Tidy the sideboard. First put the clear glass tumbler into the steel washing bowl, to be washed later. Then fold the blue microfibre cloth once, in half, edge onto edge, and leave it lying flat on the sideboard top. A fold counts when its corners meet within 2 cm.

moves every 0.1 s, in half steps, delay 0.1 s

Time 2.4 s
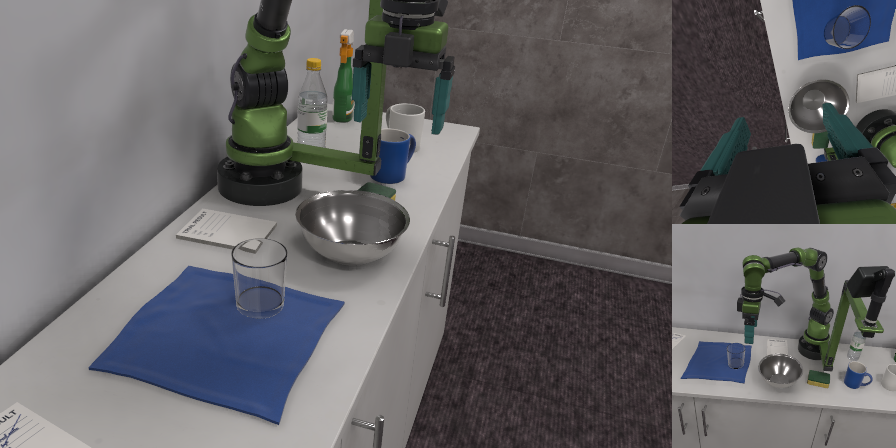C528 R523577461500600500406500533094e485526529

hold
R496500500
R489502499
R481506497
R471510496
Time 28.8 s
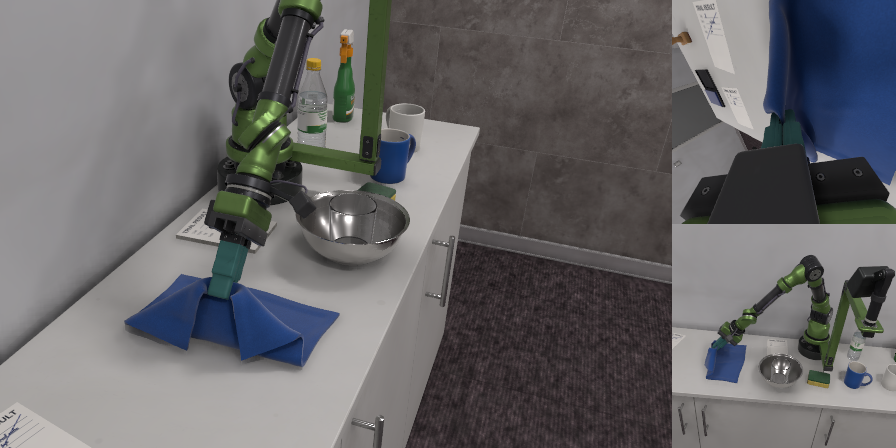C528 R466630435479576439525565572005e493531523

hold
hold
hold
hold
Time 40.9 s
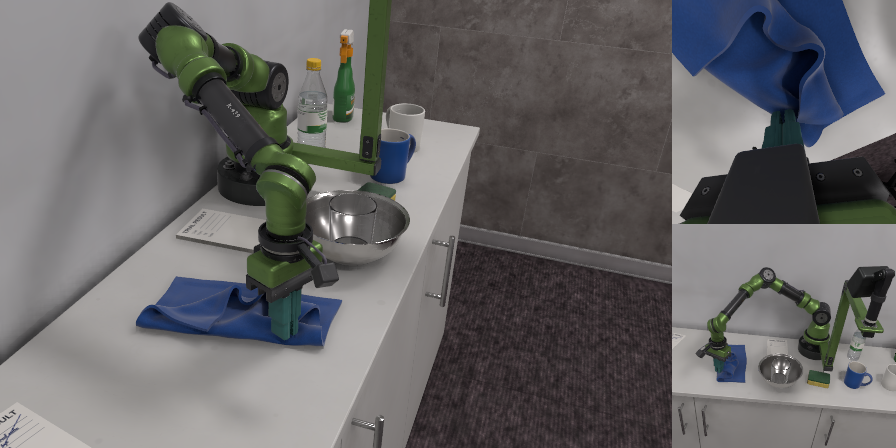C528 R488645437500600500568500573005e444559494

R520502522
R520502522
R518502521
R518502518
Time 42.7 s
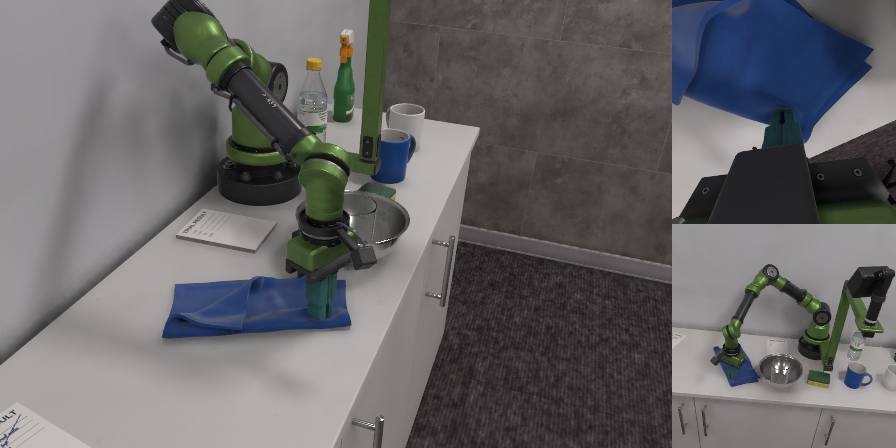C528 R500646448500600500568500573005e448554495

R499500493
R501498489
R501498485
R500500482
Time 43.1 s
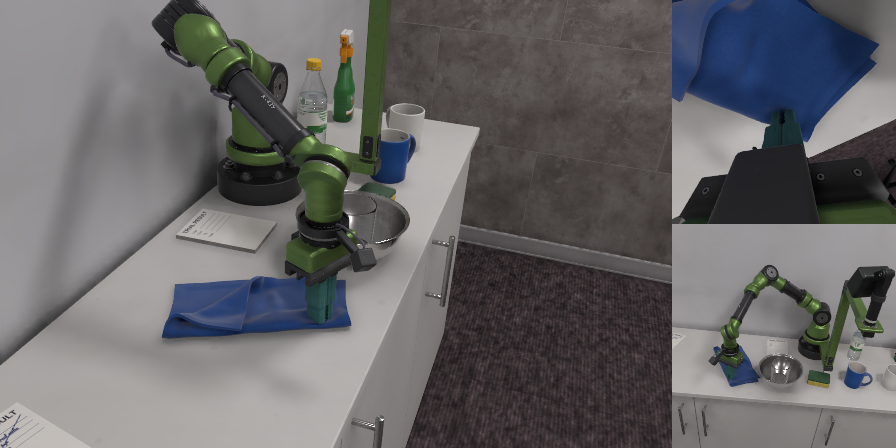C528 R500646447500600500568500573005e449555495

R500502479
R500502478
R501502476
R500502475
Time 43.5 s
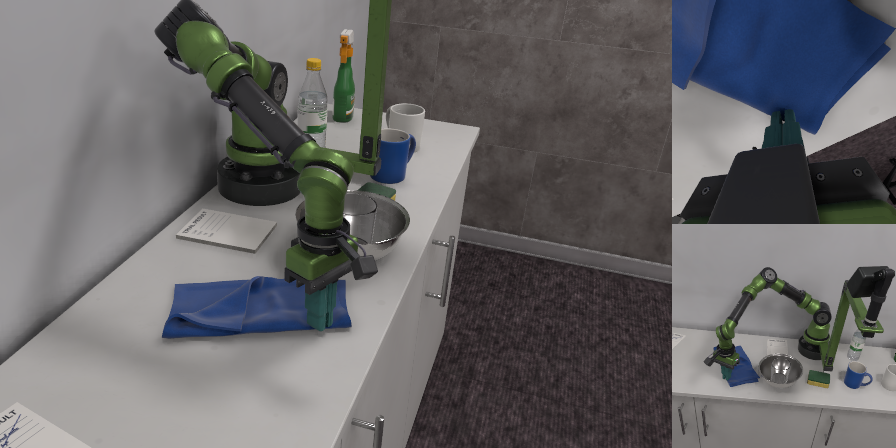C528 R500646442500600500568500573005e450558493

R497502476
R497500476
R496500478e500516491
R493498478
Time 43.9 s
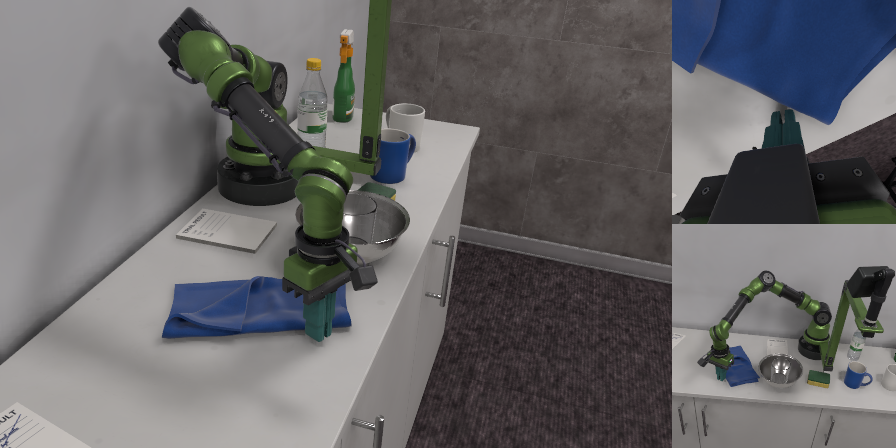C528 R499646437500600500568500573005e451561491

R493498478
R497500480
R496500482
R495500484
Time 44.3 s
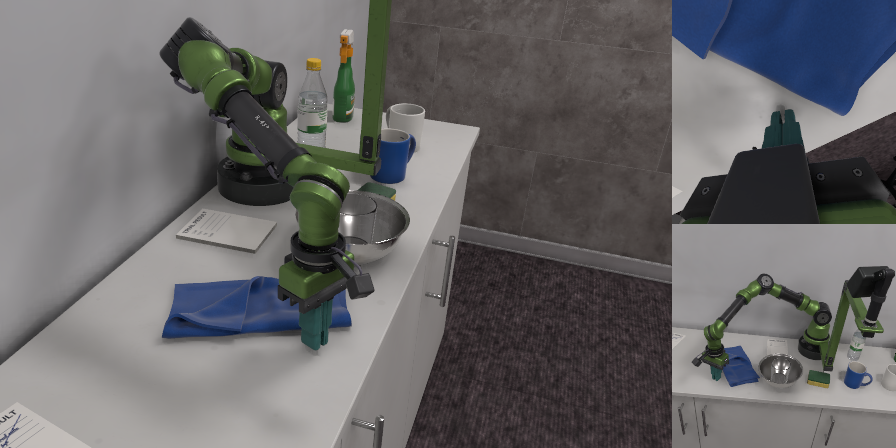C528 R498646432500600501568500573005e452564489

hold
R500502496
hold
hold
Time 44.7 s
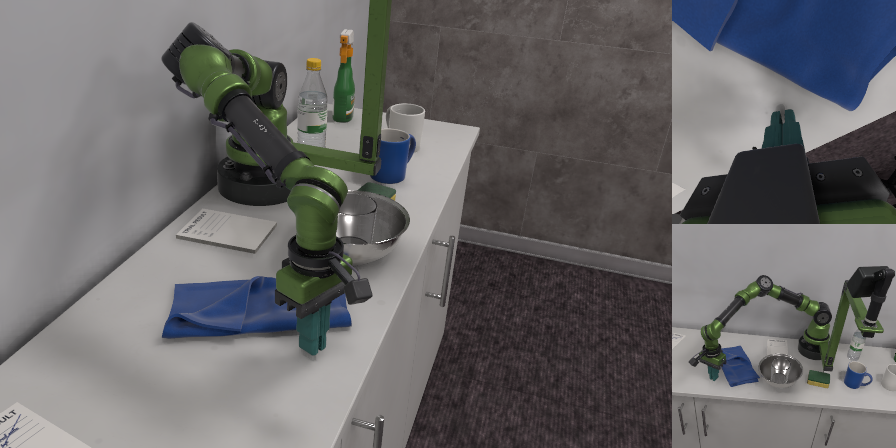C528 R497646430500600500568500573005e453565489

hold
R498492499500500500540
R498482499
R496470500
R495460502
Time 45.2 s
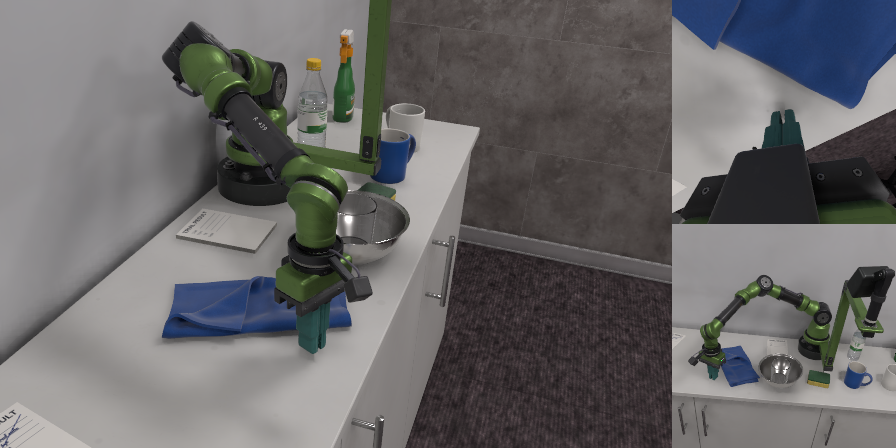C528 R497645430500600500568500574005e453564489

R492452503e488484510
R492450503e482490509
R490452502e486490509
R490456502e489490508
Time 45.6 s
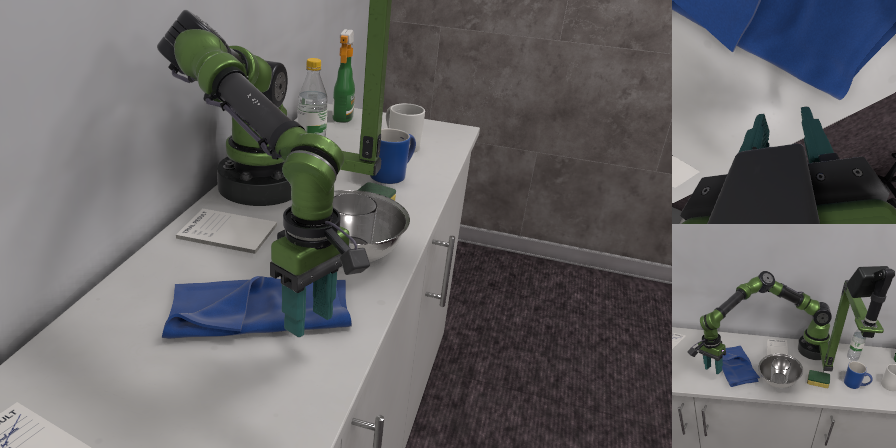C528 R496636430500600500568500573043e450561491

R493468501e490496506
R495480502500500500500e491500504
R498490504e495500502
hold
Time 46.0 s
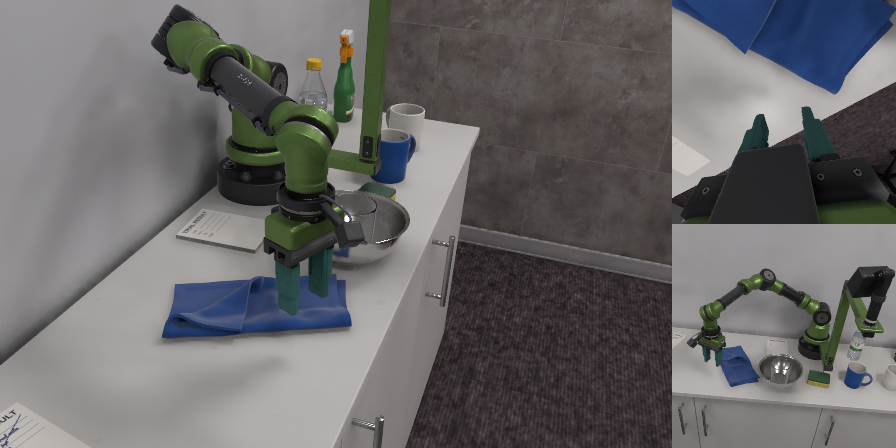C528 R494627430500600500568500573045e448560493

hold
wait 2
R497500496496500503500
R495496493493498505500
R491492486489496508500
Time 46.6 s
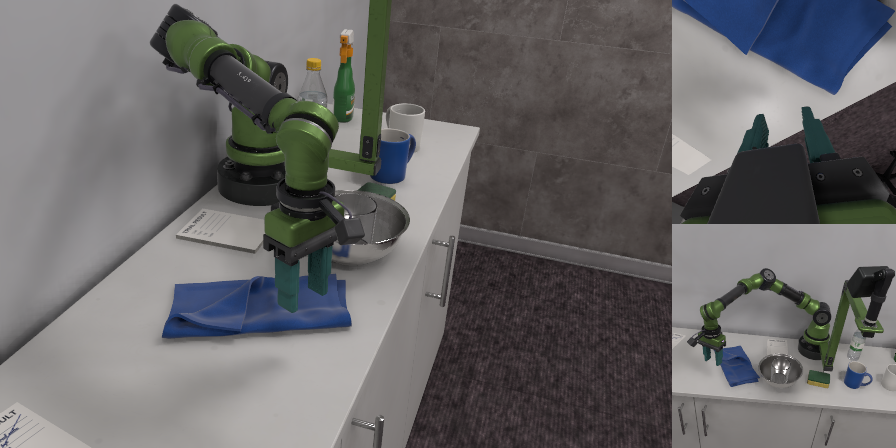C528 R494627430499600499568501573045e448559493

R489490483483496511500
R487484477478494516500e509472514
R483478473475490518500e513466518
R481470467469486520500e511462522
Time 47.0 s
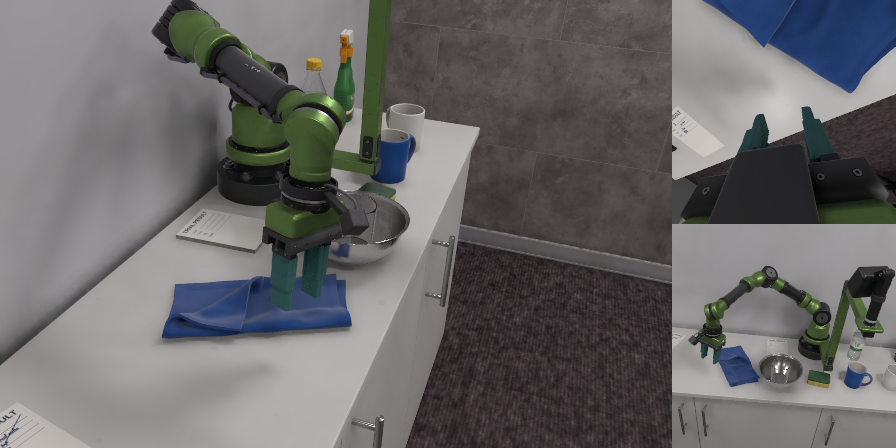C528 R491624427491599487565516575045e449555495

R480464465466484521500e511460526
R481456463465480524500e514456530
R484446462461476527500e518454534
R487436464460472529500e518452539
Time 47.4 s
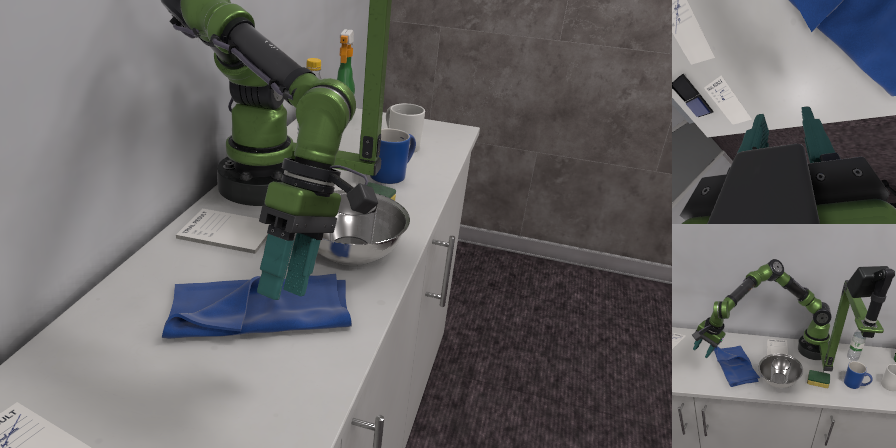C528 R487617419478590461550544574045e452547500

R492430469461468531500e520452544
R500426475463462532500e521450550
R508424484464458533500e520452556
R517426493468454535500e521454559
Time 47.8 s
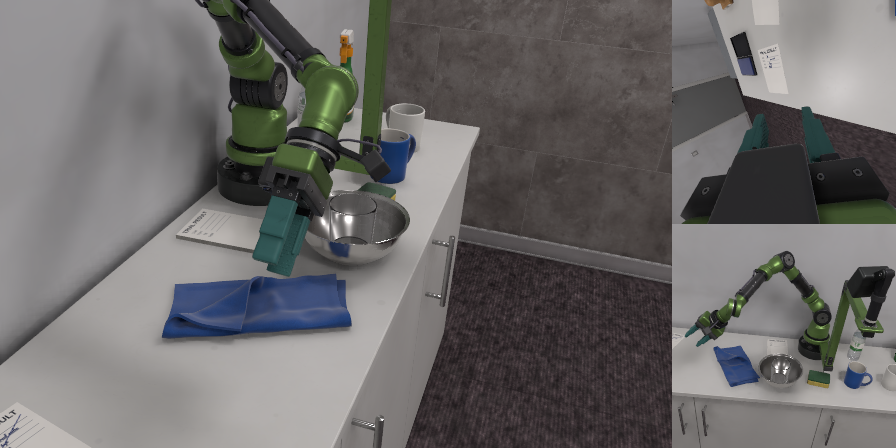C528 R485602412473567431518574565045e456536510

R527438501473450533500e523458559
R533464506483452523500e523468551
R533498506496460507500e517480532
R526528502506468492500e514492512
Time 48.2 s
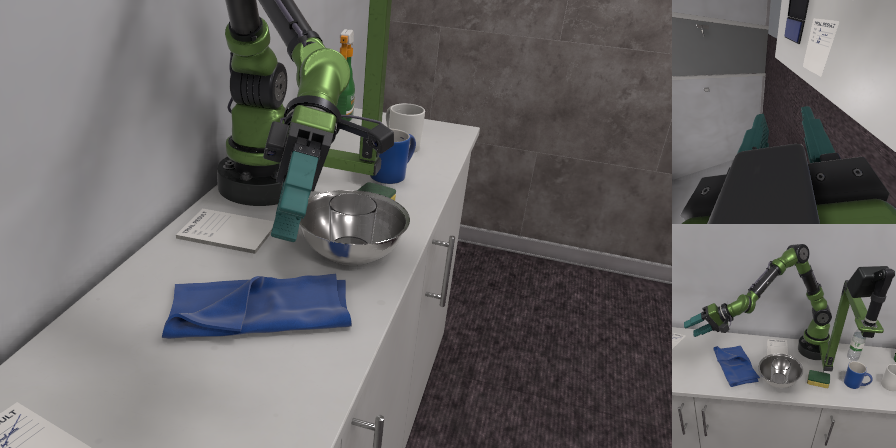C528 R490589412489547413478585549045e461527522

R517544498513472484500e512500499
R512550499516474486500e512504490
R507556504521474491500e514506487
R500558509522472498500e517508484
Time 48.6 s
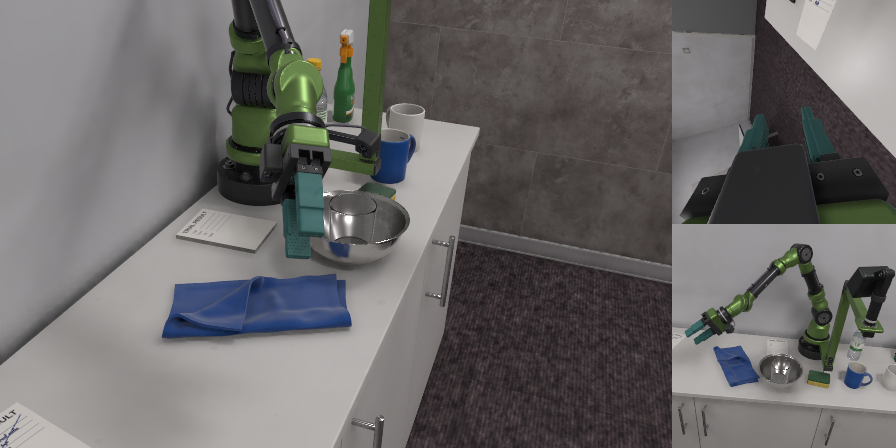C528 R495597412512554417474583550045e464527523

R493560514523472503500e519510481
R486564522526474507500e521512482
R477562531528476510500e523510483
R470558536529478513500e524510485
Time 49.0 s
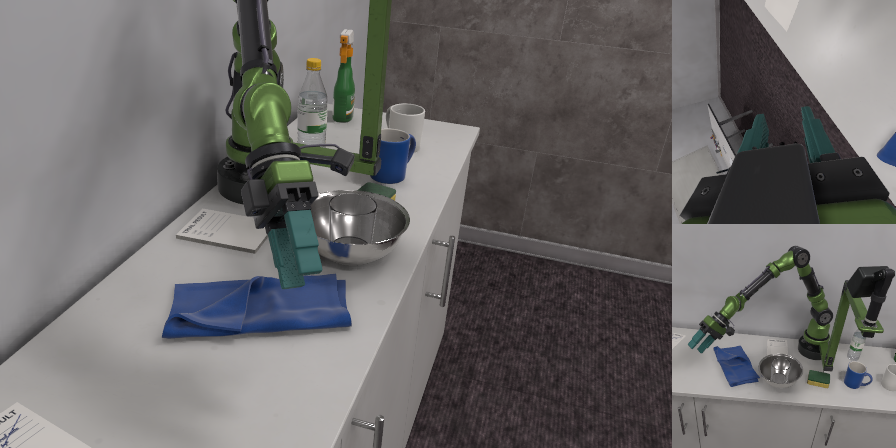C528 R494609414526566430463574556045e468529519

R464552542531482514500e523510487
R461544545531486514500e523508490
R456536545530488516500e523508490
R457526543528490515500e522508493
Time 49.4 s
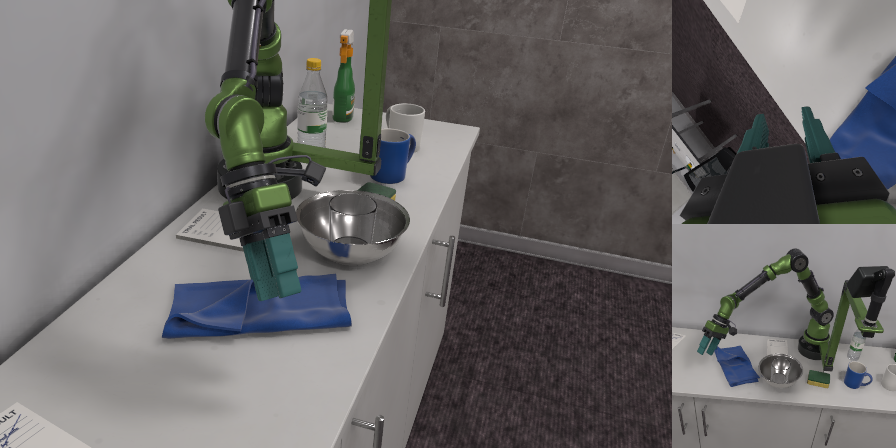C528 R487621423528582451448556564045e473531516

R458520541527494514500e519506494
R460516538523498512500e516506495
R464510533521498511500e515506497
R469504529518498509500e514504496
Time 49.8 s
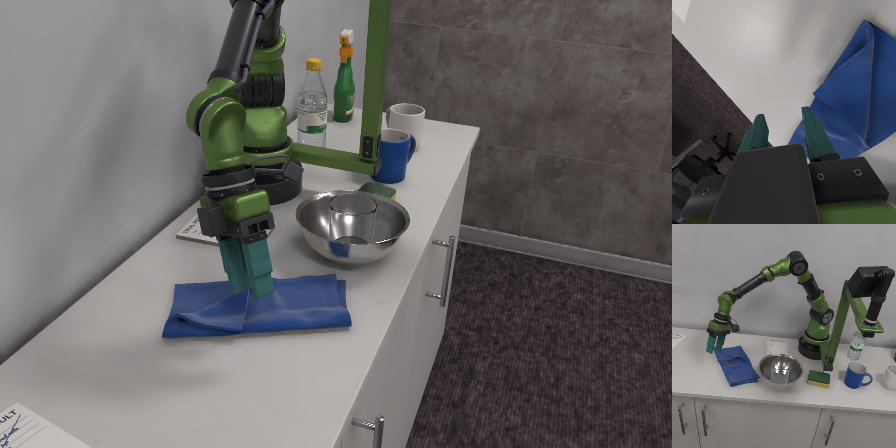C528 R477626432521593471439536570045e477532514

R475502523513500509500e512504499
R483502516510502507500e508502497
R490500511507502504500e505502498
R495500504
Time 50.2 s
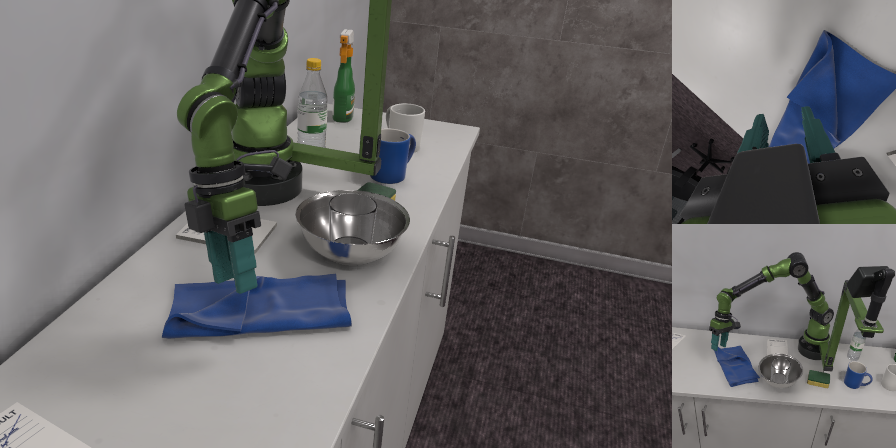C528 R471627439514598483437522574045e479533514

hold
hold
R500500500
R500504500
R500510500
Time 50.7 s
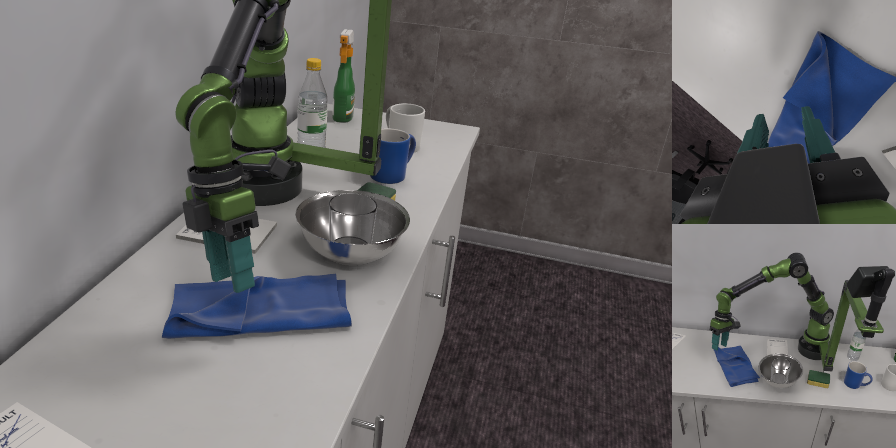C528 R470627439513598484437521575045e480533514

R502516501
R502520501
R503526499
R501530498
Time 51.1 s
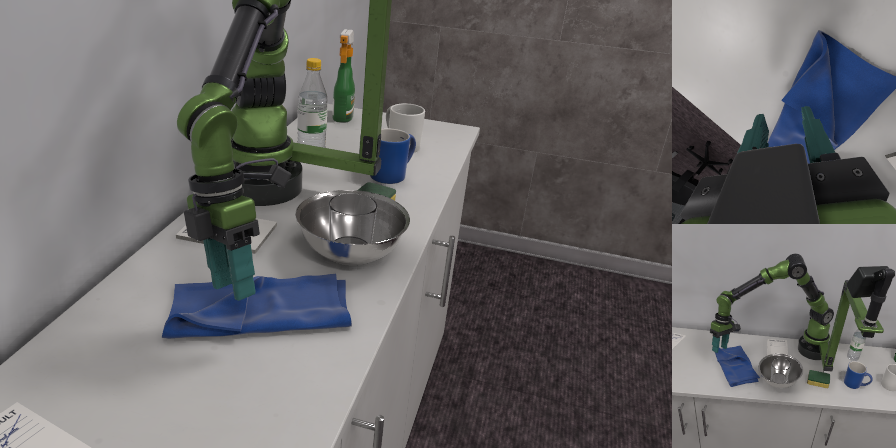C528 R470631439513598484437521575045e480534513

R500530500
R498530499
R500532500500498500500
R499530502
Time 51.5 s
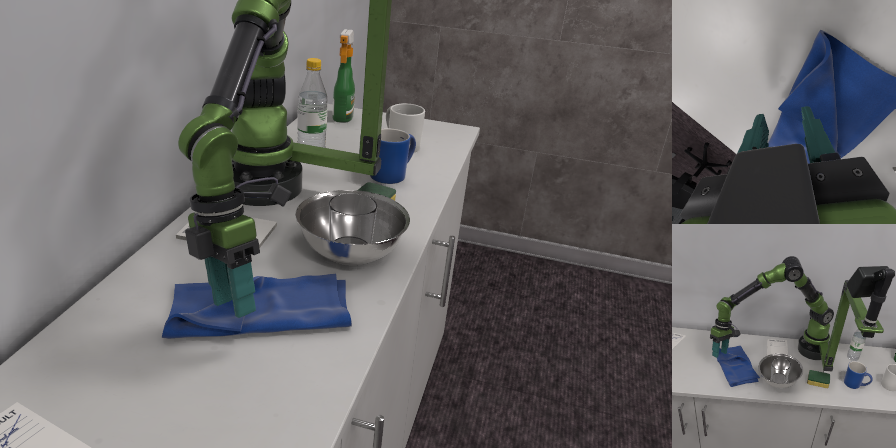C528 R470638439513598484436521574045e480536509

R501526503
R502522501
R500516500
R500512500
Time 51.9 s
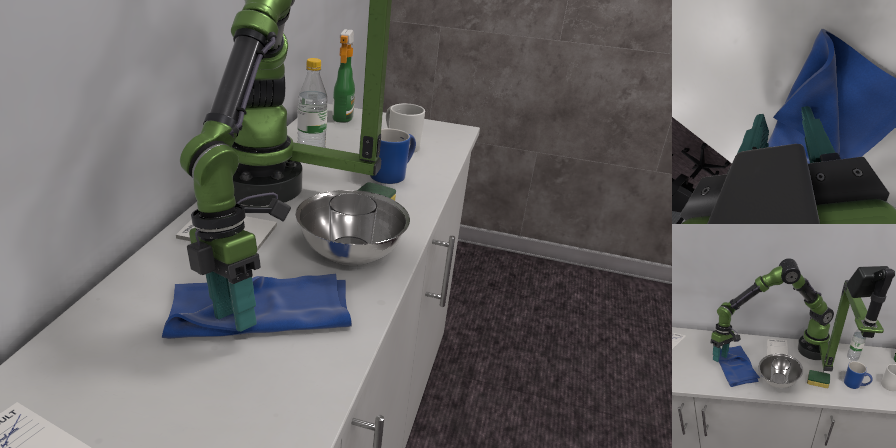C528 R470644439514598484436521574045e480539507

hold
hold
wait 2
R501502498
hold
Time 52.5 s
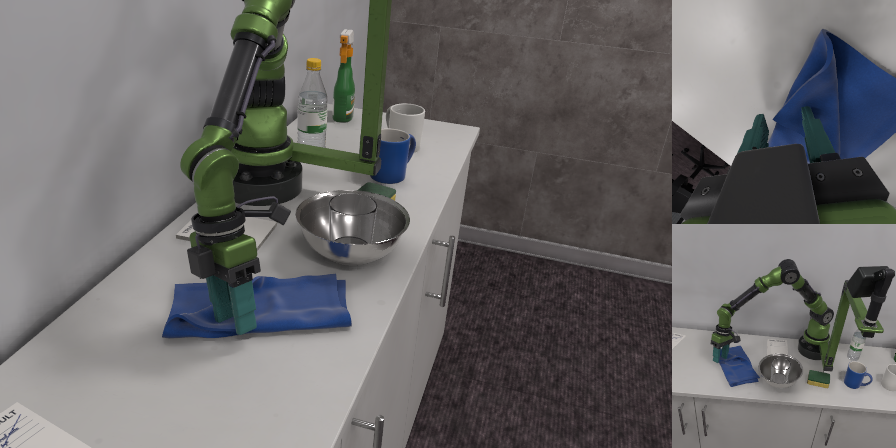C528 R470645439514598484436521574045e480539506

R500502500
R500502500
hold
hold
R500502500
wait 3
R499502497
hold
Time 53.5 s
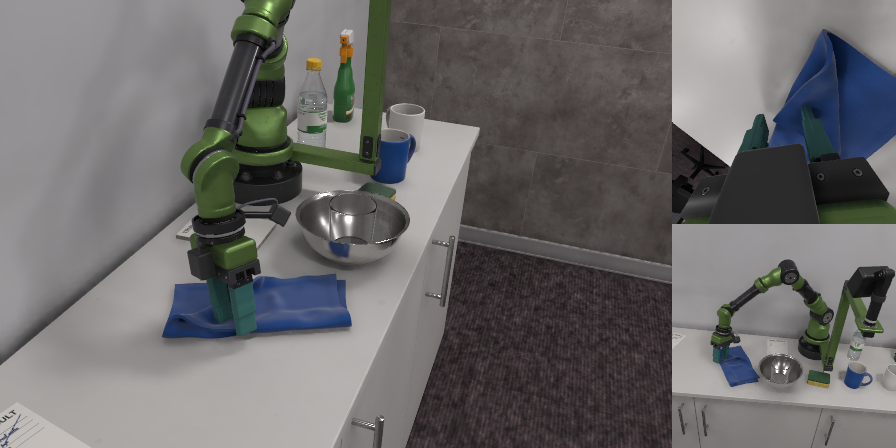C528 R470645439514598485436521574045e480540506

R498502495
R497502492501500503500
R497502489
R497504489502500501500
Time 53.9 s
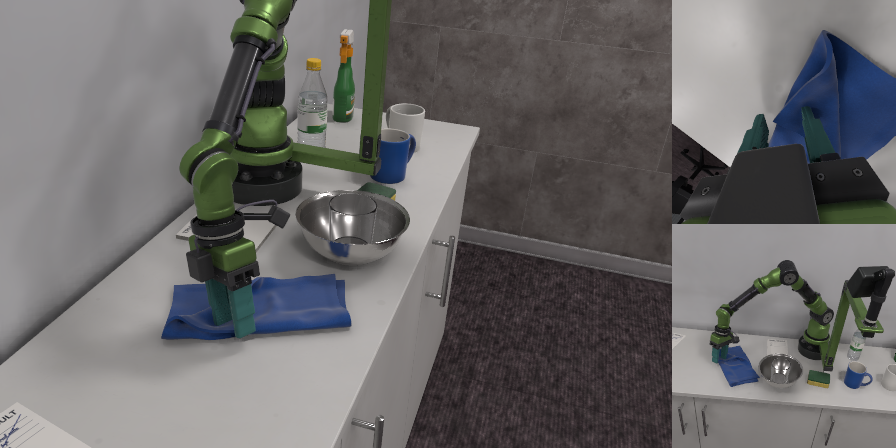C528 R470645438513598485436520574045e480540505

R497502489504500502500
R497502489503500504500
R497502492
hold
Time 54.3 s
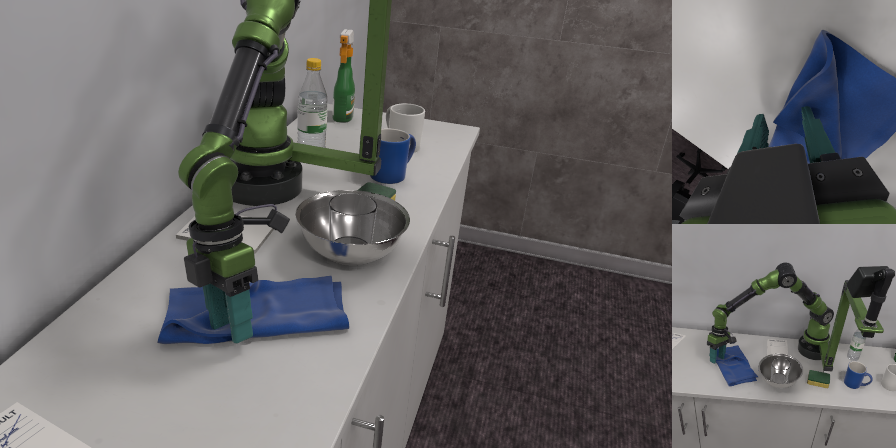C528 R469646436511599487435517575045e481543503

hold
hold
R499502497
R498502495
R497502492
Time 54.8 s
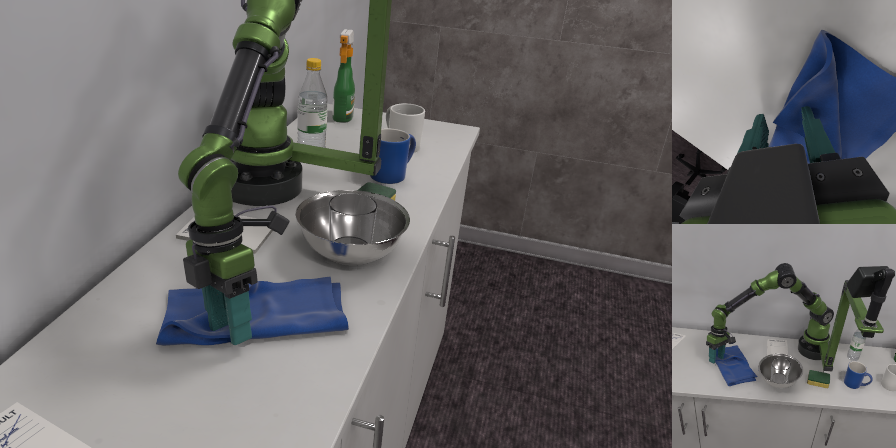C528 R469646435511599487435517575045e481543503

R496502486
R493502483
R492502480
R491502477
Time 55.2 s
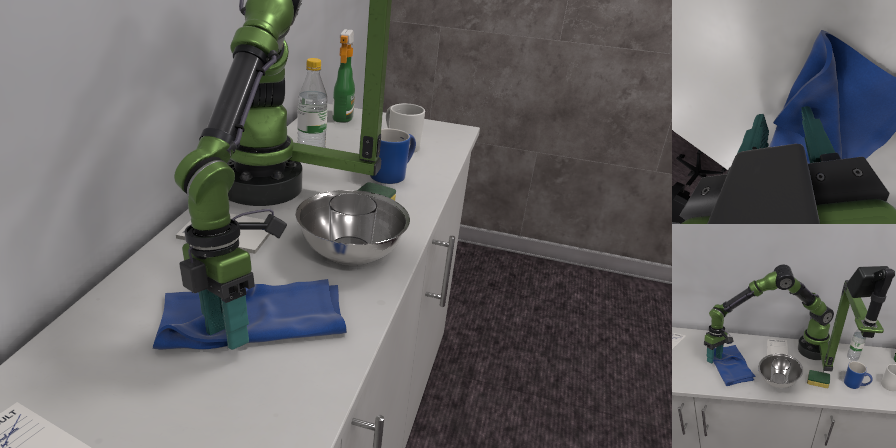C528 R468646433511599487435517575045e480544501

R490502477
R490502477
R490502477
R491502479
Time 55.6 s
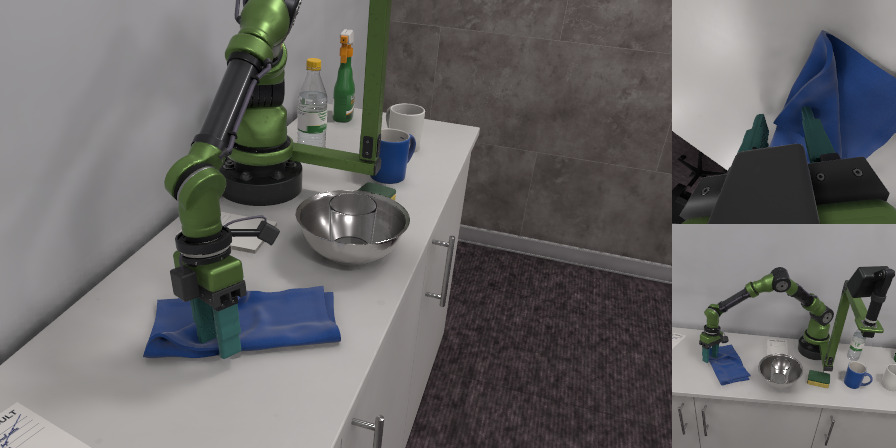C528 R466646428511599487436517575045e479548498

R493502483
R494502486
R497502489
R497502492
